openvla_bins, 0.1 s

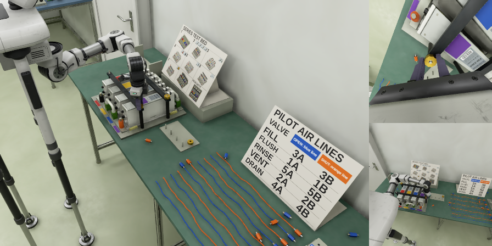R -214 -84 1561, -1 77 63, 15 -63 76, 29. Base. Camera 1082, 1 -77 -64

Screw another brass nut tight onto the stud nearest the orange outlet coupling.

128 128 128 128 162 155 0 128 128 128
